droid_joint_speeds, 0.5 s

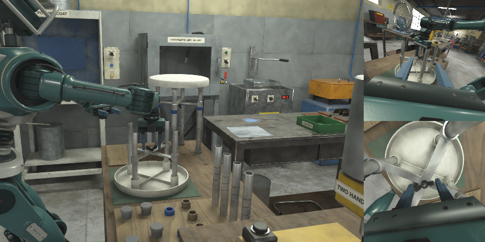R joints 79 31 -93 86 -99 81 -4, 504 -140 154, 0 0 -100, 87 -50 0, 55. L joints 69 60 -102 91 12 54 -127, 458 143 250, 12 -99 0, -99 -12 0, 56. Torso joints 399. Base. Camera -176 -1268 607, 58 78 -25, 81 -59 2

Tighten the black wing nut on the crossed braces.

[0.01, -0.01, -0.01, -0.01, 0.01, 0.00, -0.33, 0.50, 0.00, 0.00, 0.00, 0.00, 0.00, 0.00, 0.00, 0.49, 0.000, 0.000, 0.000, 0.000]
